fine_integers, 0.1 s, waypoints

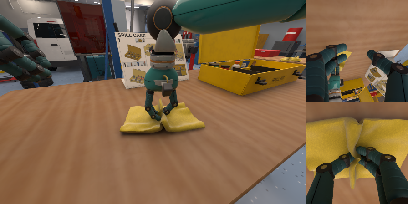R 454 -70 868, 1 0 -100, 1 100 0, 0, tips 0 -11 145, 12 7 145, -12 5 147. L 457 197 1021, 34 -25 -91, 91 33 25, 40, tips 0 29 146, 12 -28 147, -12 -28 147. Base. Head -8 30. Camera 197 -12 1066, 86 -12 -50, -14 -99 0
45434,-7006,86812,112,31297,72,0,0,-1095,14507,1152,653,14533,-1151,482,14709,45718,19743,102136,15992,21832,-60,4031,0,2932,14562,1152,-2790,14659,-1151,-2827,14663,0,0,0,-1384,5253

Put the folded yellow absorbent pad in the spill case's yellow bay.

45414,-7109,87212,119,31353,10,0,0,-143,14115,1151,191,14343,-1152,-514,14317,45716,19760,102063,16099,21791,-118,4081,0,2908,14546,1152,-2800,14653,-1152,-2857,14659,-8,-13,9,-1363,5230
